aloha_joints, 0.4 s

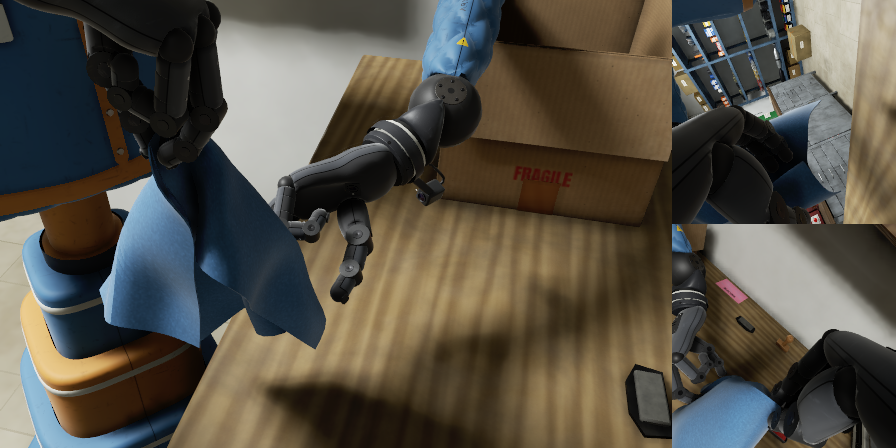R joints 97 20 -76 92 -100 71 -156, 514 24 341, 0 -1 -100, 64 77 0, 0, tips 16 36 124, 24 51 125, 6 51 124, -14 42 56. L joints 83 54 -110 99 -2 31 -8, 502 124 154, 69 -62 -38, 67 74 0, 48, tips 17 -15 124, 26 -79 125, 6 -79 124, -13 -40 67. Torso joints 459. Camera 878 -73 560, -66 41 -63, 52 85 0
[1.450, 0.946, -1.919, 1.731, -0.027, 0.548, -0.136, 0.50, 0.017, -0.015, 0.124, 0.026, -0.079, 0.125, 0.006, -0.079, 0.124, -0.013, -0.040, 0.067, 1.696, 0.347, -1.332, 1.613, -1.742, 1.245, -2.719, 0.00, 0.016, 0.036, 0.124, 0.024, 0.051, 0.125, 0.006, 0.051, 0.124, -0.014, 0.042, 0.056, 0.459]

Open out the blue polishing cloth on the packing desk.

[1.436, 0.913, -1.909, 1.698, -0.022, 0.546, -0.139, 0.49, 0.016, -0.015, 0.124, 0.026, -0.079, 0.125, 0.006, -0.079, 0.125, -0.013, -0.040, 0.067, 1.696, 0.347, -1.332, 1.614, -1.741, 1.246, -2.718, 0.00, 0.021, 0.069, 0.109, 0.023, 0.034, 0.118, 0.006, 0.037, 0.116, -0.013, 0.042, 0.057, 0.459]
